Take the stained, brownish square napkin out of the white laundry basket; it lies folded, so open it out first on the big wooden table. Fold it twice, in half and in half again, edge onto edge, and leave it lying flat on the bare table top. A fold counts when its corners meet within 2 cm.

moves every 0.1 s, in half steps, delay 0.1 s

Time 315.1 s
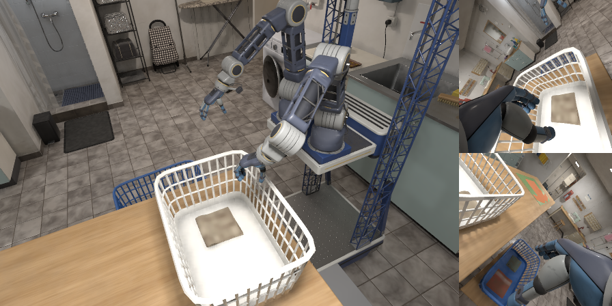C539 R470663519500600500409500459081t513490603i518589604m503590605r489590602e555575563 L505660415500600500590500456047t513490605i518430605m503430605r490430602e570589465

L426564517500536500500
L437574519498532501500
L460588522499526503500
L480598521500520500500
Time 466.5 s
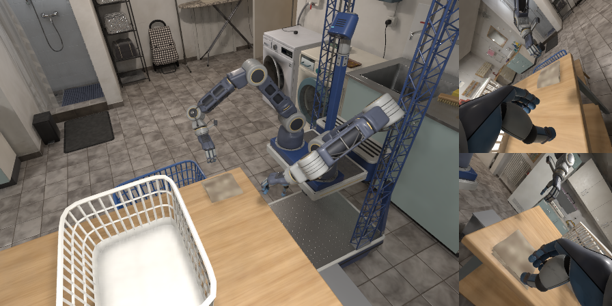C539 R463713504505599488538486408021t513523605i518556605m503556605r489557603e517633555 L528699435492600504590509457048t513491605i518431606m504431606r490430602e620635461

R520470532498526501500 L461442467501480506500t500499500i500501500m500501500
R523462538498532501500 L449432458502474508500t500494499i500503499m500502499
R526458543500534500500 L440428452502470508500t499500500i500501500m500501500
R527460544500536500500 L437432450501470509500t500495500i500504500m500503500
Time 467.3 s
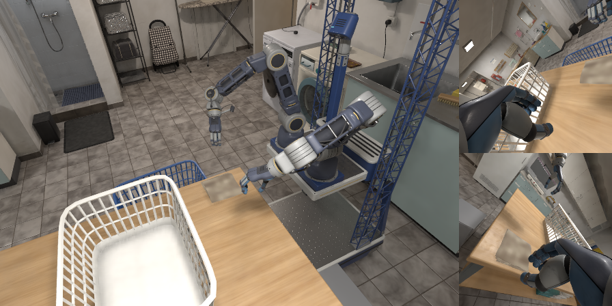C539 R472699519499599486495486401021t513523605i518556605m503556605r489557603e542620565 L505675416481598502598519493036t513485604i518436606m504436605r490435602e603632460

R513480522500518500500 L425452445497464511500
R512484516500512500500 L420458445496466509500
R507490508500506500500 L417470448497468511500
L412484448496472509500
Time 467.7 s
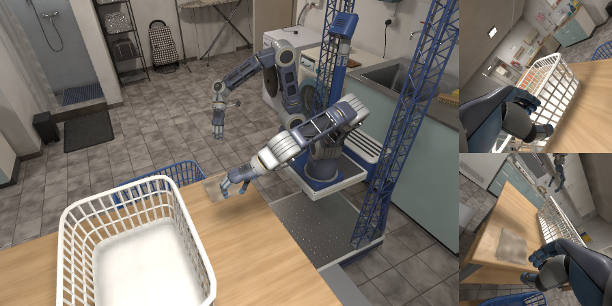C539 R475695523497599486483486403021t513523605i518556605m503556605r489557603e551618568 L490665406475597497596525515037t513486604i518436606m504436605r490435602e588632458

L411500449498476508500
L411510453497480507500
L422516461496484505500
L437516470496490505500
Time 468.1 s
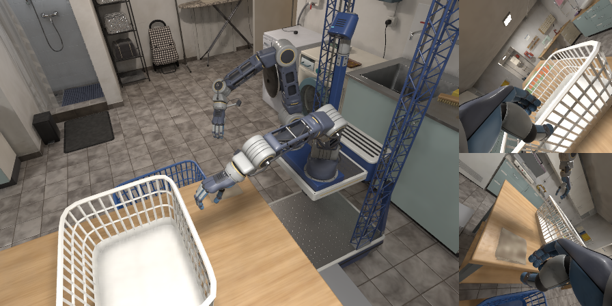C539 R475694524497599486481486403021t513523605i518556605m503556605r489557603e552618568 L471663394470595491589531532037t513486604i518436606m504436605r490435602e570640454

L457514479498494504500
L471512487499496503500
L486506492
L496502498498498501500
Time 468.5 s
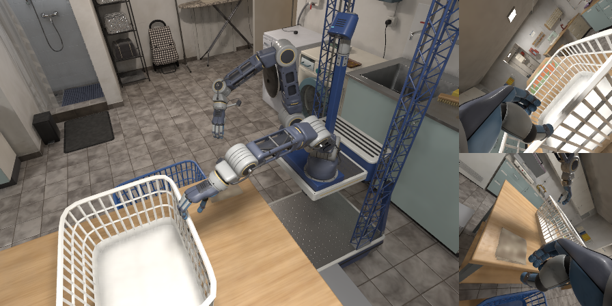C539 R475694524497599486481486403021t513523605i518556605m503556605r489557603e552618568 L459666388469594487586534538037t513486604i518436606m504436605r490435602e558648451

hold
hold
L500510500
L500524500
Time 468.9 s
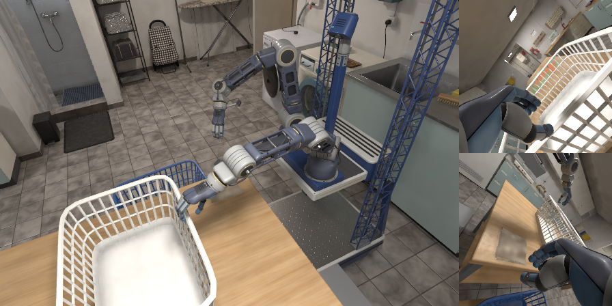C539 R475694524497599486481486403021t513523605i518556605m503556605r489557603e552618568 L457667387468594486586535539037t513486604i518436606m504436605r490435602e558648451

L497538499
L497544499
L496542498
L499532498
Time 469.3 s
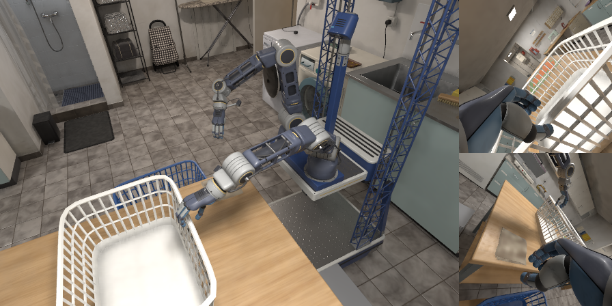C539 R475694524497599486481486403021t513523605i518556605m503556605r489557603e551618568 L456675387468594486586535539037t513486604i518436606m504436605r490435602e559648450

L498524501
L500514500
L501506502
hold
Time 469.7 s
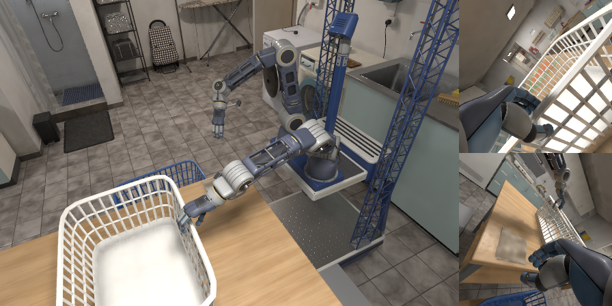C539 R475694524497599486481486403021t513523605i518556605m503556605r489557603e551618568 L455680387468594486585535539037t513486604i518436606m504436605r490435602e559649449

L501498502
hold
Lt500495500i500506500m500505500r500505500
hold
Li500506500m500505500r500506500
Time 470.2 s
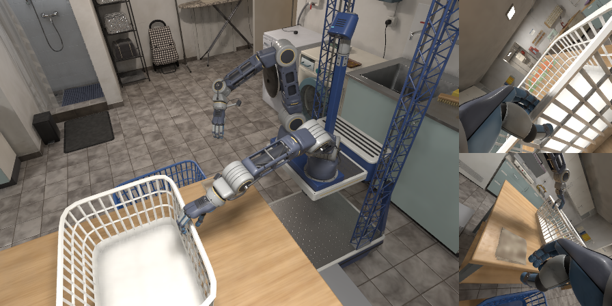C539 R475694524497599486481486403021t513523605i518556605m503556605r489557603e552618568 L455681387468594486585535539032t513484604i518439606m504439605r490437602e559649449

Lt500496500i500506500m500505500r500506500
Lt500496500i500506500m500505500r500506500
Li500506500m500505500r500506500
Lt500496500i500506500m500505500r500506500
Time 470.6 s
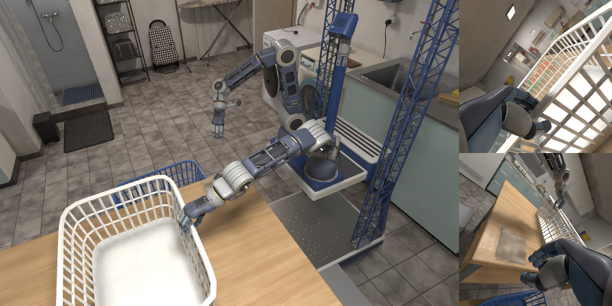C539 R475694524497599486481486403021t513523605i518556605m503556605r489557603e552618568 L455681387468594486585535539022t513480604i518445606m504444605r490444602e559649449

Lt500496500i500506500m500505500r500506500
Lt500496500i500507500m500505500r500506500
Lt500496500i500507500m500505500r500506500
Lt499496500i500502499m500505500r500501499
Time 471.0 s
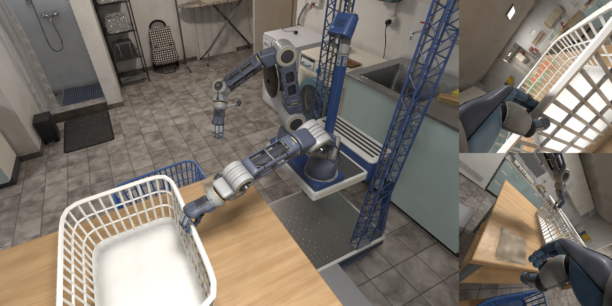C539 R475694524497599486481486403021t513523605i518556605m503556605r489557603e551618568 L455681387468594486585535539011t513475604i518452606m504451605r490451603e559649449

Lt499495500i500500499m500505500
Lt499500500i499501498m500505500
Lt501494498i499510497m500500499r499500500
Lt501488496i499513496m500501499r500501500
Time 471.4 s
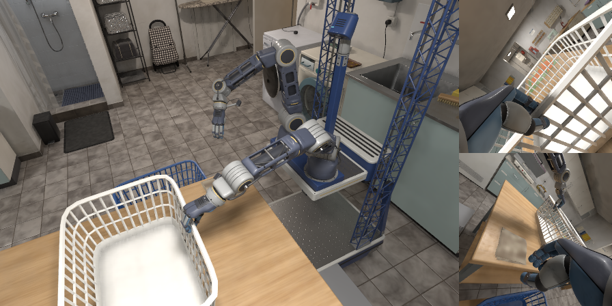C539 R475694524497599486481486403021t513523605i518556605m503556605r489557603e551618568 L455681387469594486586534539006t512474605i518453606m504457605r490452602e559649449

Lt502482494i499513496m500502498
Lt502482493i499514494r500502499
hold
Lt502482494i499514495
Lt501483494i498511496
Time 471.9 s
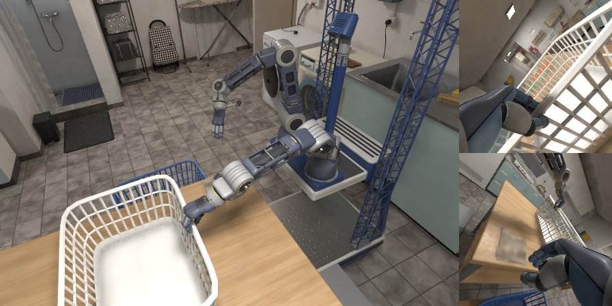C539 R475694524497599486481486403021t513523605i518556605m503556605r489557603e551618568 L455681387469594486586534539003t513472604i519456606m504457604r489453601e559649449

hold
Li495514494
hold
hold
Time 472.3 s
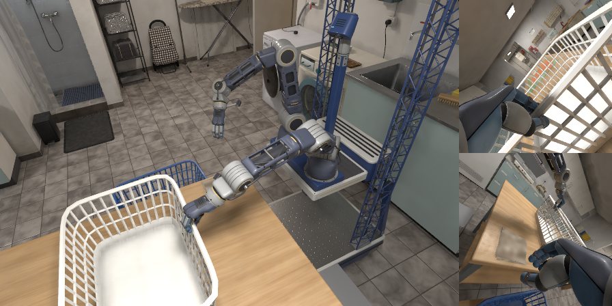C539 R475694524497599486481486403021t513523605i518556605m503556605r489557603e552618568 L455681387469594486586534539005t512473604i517454607m504458604r489453601e559649449

hold
Lt503482494i501512496
hold
L504498500500500500500
L513498502
L525498503500502500500
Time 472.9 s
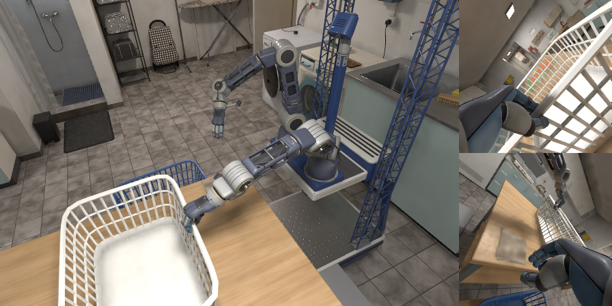C539 R475694524497599486481486403021t513523605i518556605m503556605r489557603e551618568 L456681387469594486586534539004t512473604i517455606m504457604r489453601e559649449

L538498505
L547498504499502498500
L557498510501502497500
L564498513
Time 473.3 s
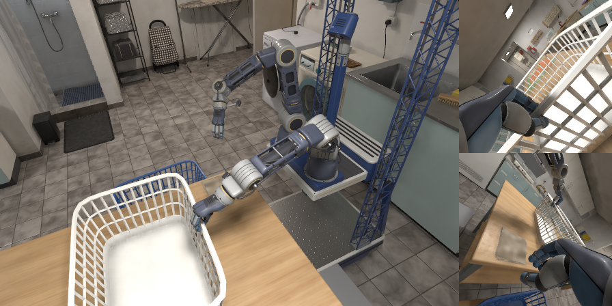C539 R475694524497599486481486403021t513523605i518556605m503556605r489557603e552618568 L464681387471595487587532538004t512473604i517455606m504457604r489453601e565645450

L565498519501502497500e563470508
L566498523e561470512
L565498526501500497500
L563498527502500496500
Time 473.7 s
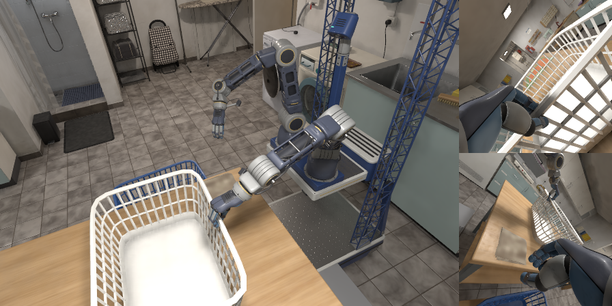C539 R475694524497599486481486403021t513523605i518556605m503556605r489557603e551618568 L476681391472595487588531537004t512472604i517455606m504457604r489453601e578638452

L552498524
L542498519502500499500
L532498514
L522498510
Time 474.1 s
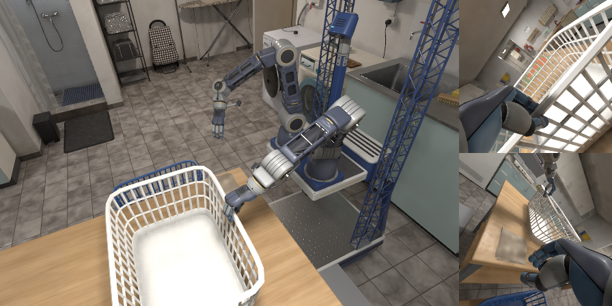C539 R475694524497599486481486403021t513523605i518556605m503556605r489557603e551618568 L488681396474596489588528538003t512472604i517455606m504457604r489453601e587633457

L513498506
L507498503500502500500
hold
L501498502500500500500
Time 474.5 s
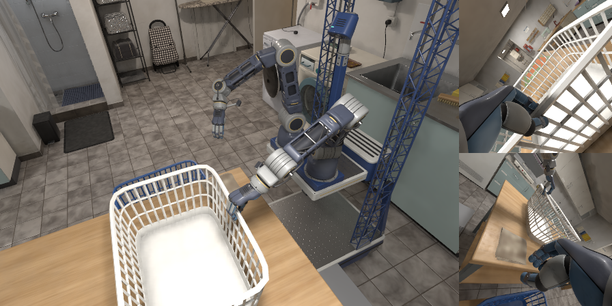C539 R475694524497599486481486403021t513523605i518556605m503556605r489557603e551618568 L490681397475596489588528538003t512472604i517455606m504457604r489453601e590632459

hold
hold
L513498506
L523498512500500500500
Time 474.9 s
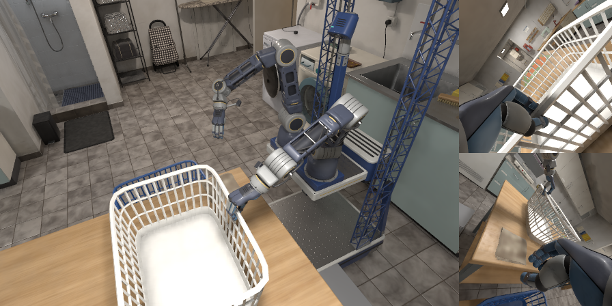C539 R475694524497599486481486403021t513523605i518556605m503556605r489557603e551618568 L490681397475596489588527538003t512472604i517455606m504457604r489453601e589632459

L536498518
L546498521502500499500
L557498524501500497500
L562498528501500497500
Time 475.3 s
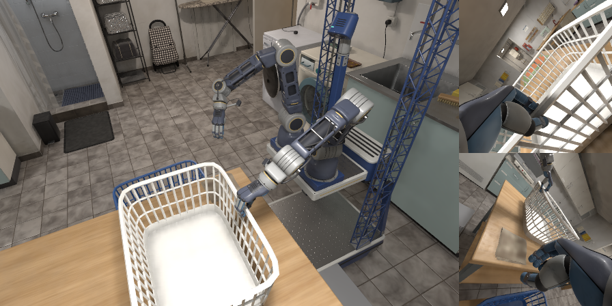C539 R475694524497599486481486403021t513523605i518556605m503556605r489557603e551618568 L498681401476597490589526538003t512472604i517455606m504457604r489453601e595629463

L565498531501500497500
L567498530501502497500
L565498531501502497500
L565500531501500497500
